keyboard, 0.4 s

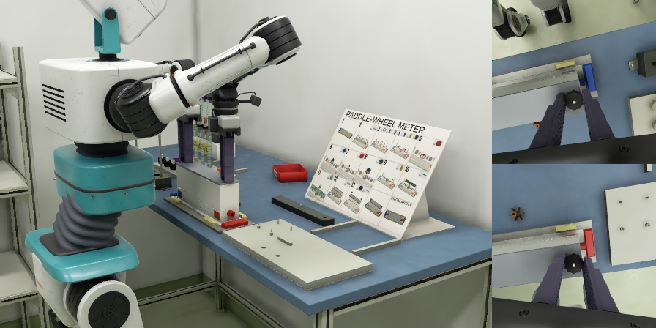R -53 413 1535, 0 100 0, 25 0 -97, 29. L -182 413 1742, 0 100 0, -45 0 89, 29. Base. Camera 550, 0 24 97, 100 1 0

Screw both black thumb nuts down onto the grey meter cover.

R> e42 x9 L> s1 e42 x9
